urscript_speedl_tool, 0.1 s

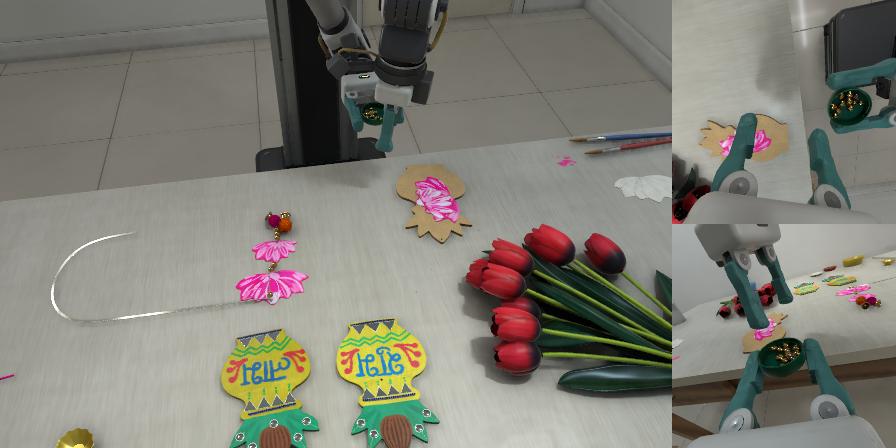R 46 513 729, 20 13 -97, -98 -1 -20, 41. L 65 480 657, -9 100 2, 30 0 95, 57. Camera 1311, -2 72 69, 100 3 0

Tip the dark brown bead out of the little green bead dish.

speedl(in_tool([-0.014, 0.041, -0.004, -0.07, -0.40, -0.02]), a=5) # right
rq_move(130) # right
speedl(in_tool([-0.004, -0.068, 0.051, -0.10, -0.06, 0.72]), a=5) # left
rq_move(52) # left
